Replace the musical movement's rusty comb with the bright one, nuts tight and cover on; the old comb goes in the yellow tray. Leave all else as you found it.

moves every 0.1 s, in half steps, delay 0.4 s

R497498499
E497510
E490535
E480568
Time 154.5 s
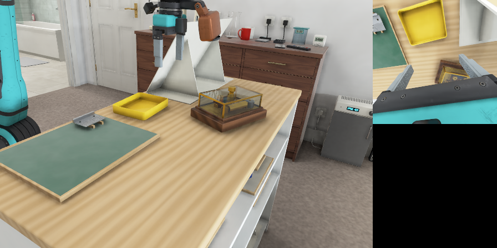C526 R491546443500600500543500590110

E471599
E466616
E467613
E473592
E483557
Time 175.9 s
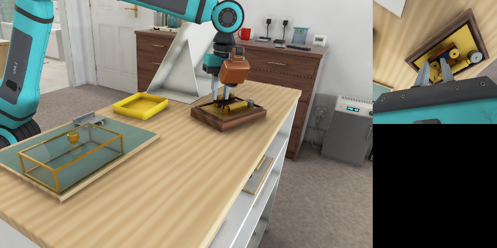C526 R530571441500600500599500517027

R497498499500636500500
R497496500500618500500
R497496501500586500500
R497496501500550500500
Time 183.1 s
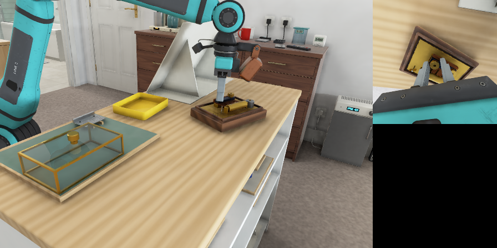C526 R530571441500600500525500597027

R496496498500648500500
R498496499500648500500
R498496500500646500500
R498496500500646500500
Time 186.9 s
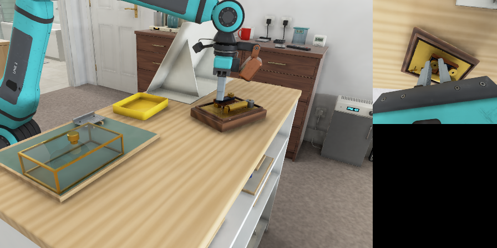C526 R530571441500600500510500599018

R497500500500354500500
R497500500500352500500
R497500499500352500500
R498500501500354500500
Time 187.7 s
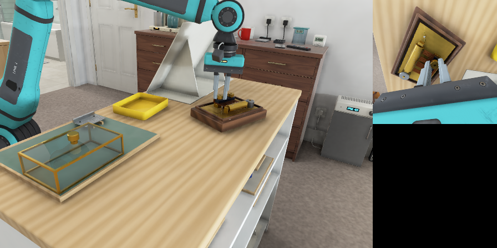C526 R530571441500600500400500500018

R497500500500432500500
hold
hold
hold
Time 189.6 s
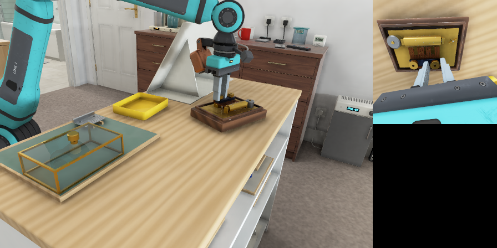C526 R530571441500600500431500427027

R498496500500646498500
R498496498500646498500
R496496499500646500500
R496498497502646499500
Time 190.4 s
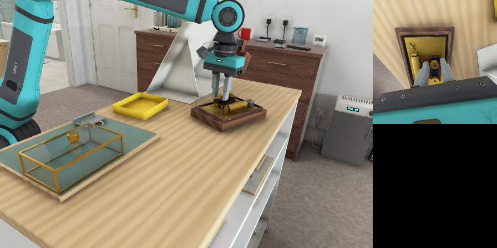C526 R530571441500600500429500571027

R498496498500648498500
R500496498500648498500
R499498498500646500500
R500498500500646500500
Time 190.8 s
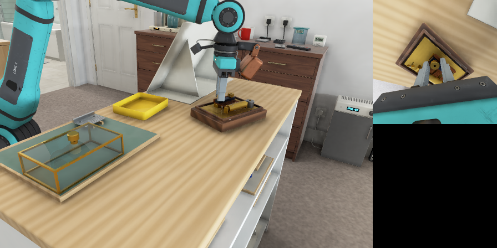C526 R530571441499600500505500600027

R497498500500646500500
R497498501500646500500
R496498500500646500500
R496496499500646500500
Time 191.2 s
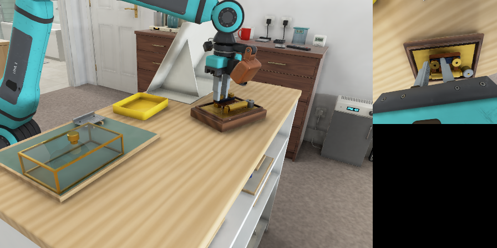C526 R530571441500600500577500563027

R496496500500646500500
R498496500500646500500
R498498501501644502500
R499498498501628502500
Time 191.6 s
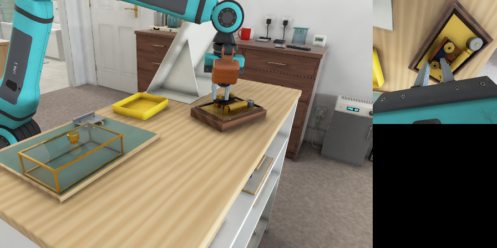C526 R530571441501600500599499486027

R498498499502606501500
R498496499500568500500
R498496499
hold
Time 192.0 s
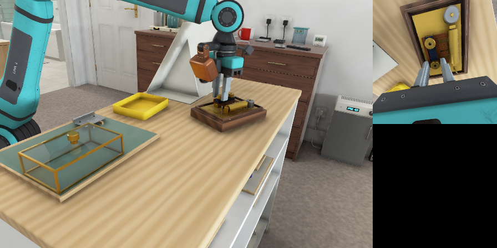C526 R530571441500600500556500417027

hold
hold
R498498500500500500485
hold
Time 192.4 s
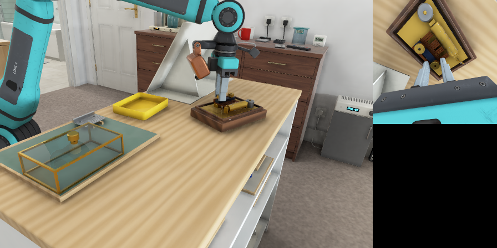C526 R530571441500600500521500402027

hold
hold
R498496500500496498500
R498496500500472498500
R496496499500442500500
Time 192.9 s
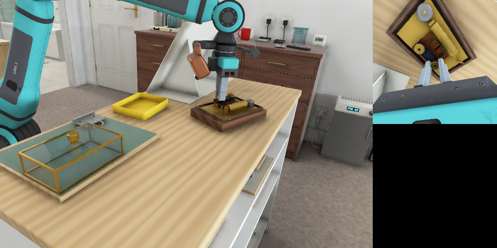C526 R530571441500600500521500402018

R496496499500406500500
R496496501500380500500
R496498500500364500500
R496498499500356500500
R494498500500354500500
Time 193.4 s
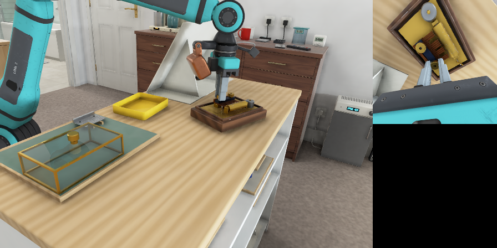C526 R530571441500600500533500406018

R495498498500354500500
R496498499500354500500
R496498498500354500500
R496498500500354500500
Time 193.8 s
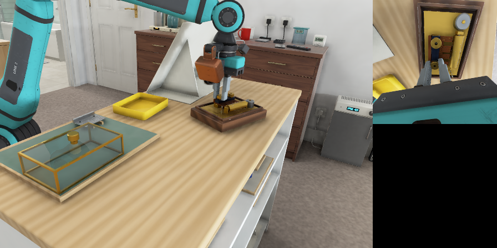C526 R530571441500600500587500451018

R496498499500354500500
R497498498500354500500
R496498499500352500500
R497498500500352500500
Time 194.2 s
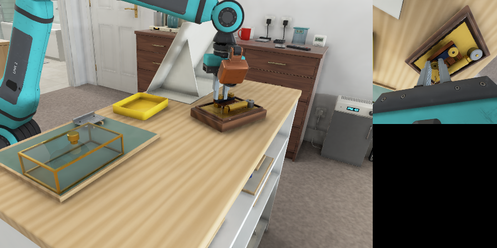C526 R530571441500600500595500531018

R497498499500352500500
R498498498500354500500
R498498500500354500500
R498498500500354500500
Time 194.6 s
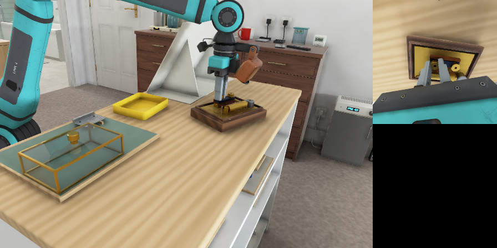C526 R530571441500600500541500591018

R498498499500354500500
R497496500500354500500
R497496500500354500500
R497498499500354500500
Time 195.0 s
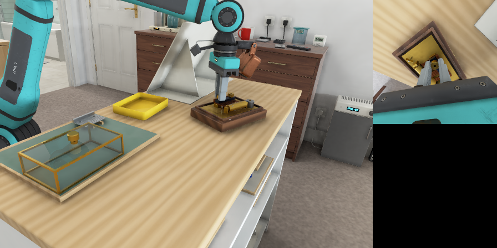C526 R530571441500600500459500591018

R497498499500354500500
R498498500500354500500
R498498500500356500500
R497498501500372500500
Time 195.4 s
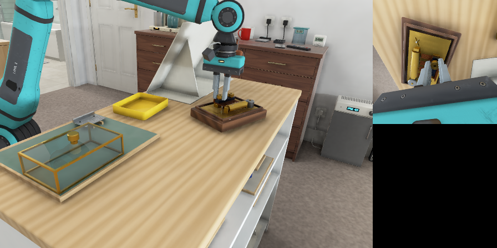C526 R530571441500600500405500531018

R497498501500394500500
R497498500500432500500
hold
hold
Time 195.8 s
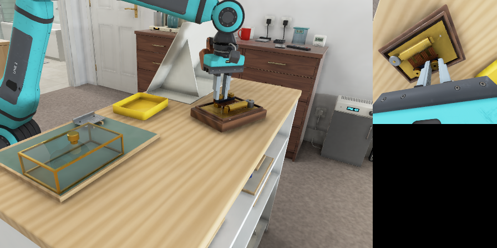C526 R530571441500600500413500451018

hold
hold
R498498501500500500515
R498498501500500500509
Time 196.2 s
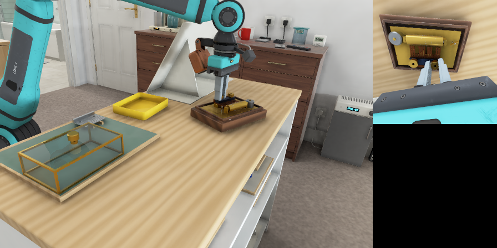C526 R530571441500600500445500417018

R497498499500504500500
R497496499500530500500
R494496499500562500500
R497496500499598498500
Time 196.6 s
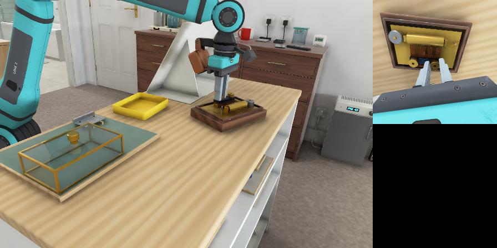C526 R530571441500600500446500416032

R497496500499624498500
R498498499500638500500
R498498499501644498500
R498498499501646498500
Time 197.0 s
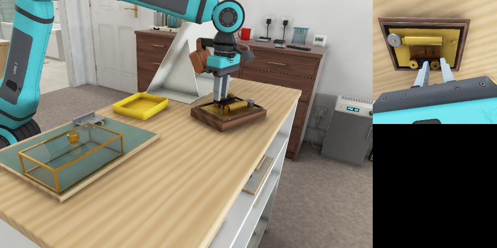C526 R530571441500600500435500424027

R498498500500646498500
R496498500500646500500
R498498499500646500500
R497498499500648500500
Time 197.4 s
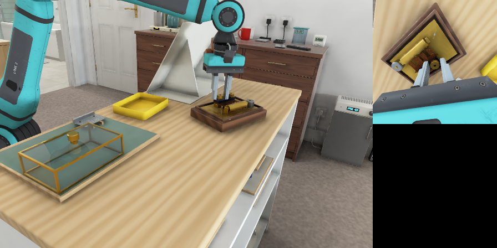C526 R530571441500600500401500487027

R497496500500648497500
R497496500500646497500
R498496499501646498500
R498496500500646500500
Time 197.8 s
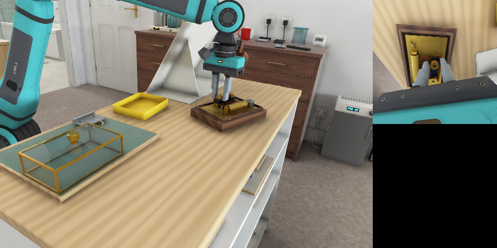C526 R530571441500600500424500565027

R500498500500646500500
R498496500500646500500
R497496499500646500500
R497496499500646500500
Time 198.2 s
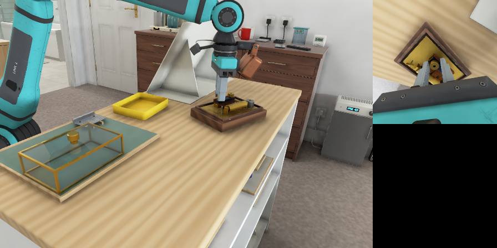C526 R530571442500600500497500600027

R497496500500646500500
R498498499500646500500
R498496499500644500500
R498498498500630500500
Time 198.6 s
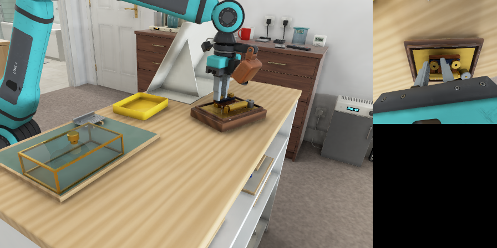C526 R530571441500600500572500570027

R498496498500610500500
R498498499500572500500
R497496499500538500500
hold
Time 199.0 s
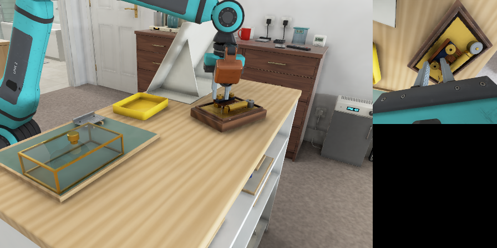C526 R530571441500600500600500494027

hold
hold
R497498499
R497498499500500500485
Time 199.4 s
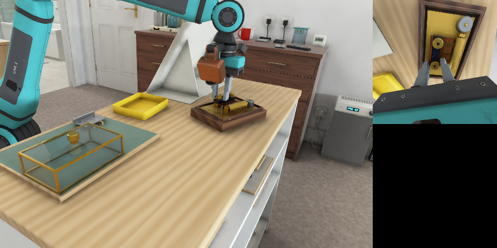C526 R530571441500600500585500447027

hold
hold
hold
R497496499500484500500
R497496499500456500500
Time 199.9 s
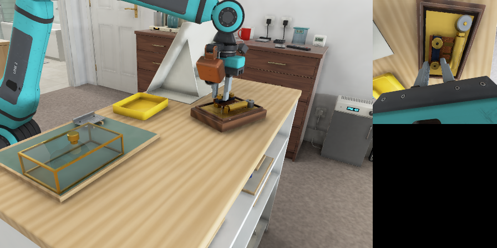C526 R530571441500600500584500446023

R497496499500420500500
R496498500500390500500
R496498500500368500500
R496498501500358500500
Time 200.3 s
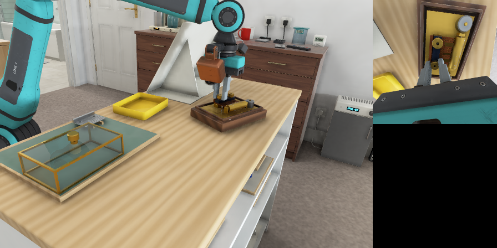C526 R530571441500600500586500449018

R498498500500354500500
R498498500500354500500
R498498499500354500500
R498498499500354500500
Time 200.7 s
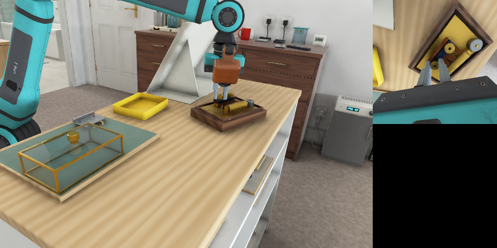C526 R530571441500600500600500508018

R500498500500354500500
R500498500500354500500
R500498500500354500500
R498498500500354500500
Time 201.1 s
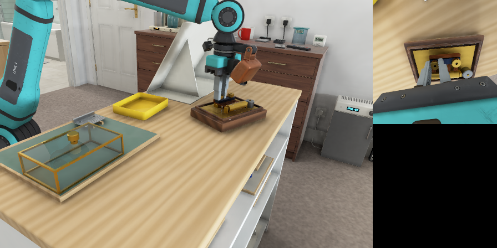C526 R530571441500600500561500579018

R498498500500354500500
R498498501500354500500
R499498502500352500500
R499498502500352500500
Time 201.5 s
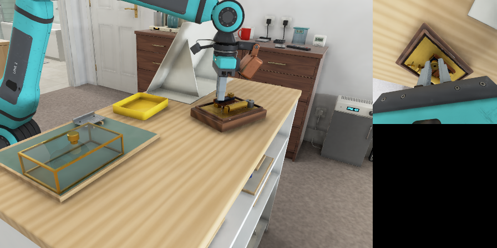C526 R530571441500600500482500598018

R498498501500352500500
R498498501500354500500
R496498501500354500500
R496498500500354502500
